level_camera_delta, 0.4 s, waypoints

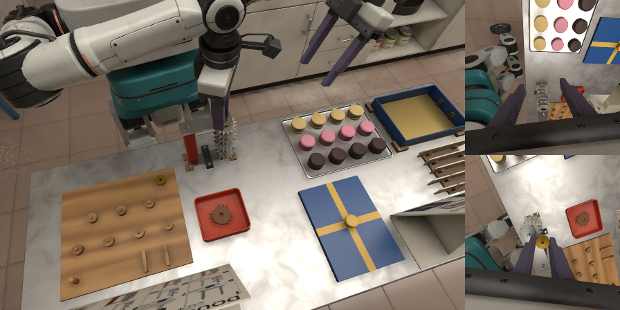R -14 494 388, -1 100 -1, -22 -1 -98, 26. L 208 460 509, -37 91 -20, 48 0 -88, 72. Base. Camera 1573, 2 86 51, 100 -2 0

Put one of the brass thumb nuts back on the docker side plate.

R521501521501481499491 L499500500500502500500 B500500500
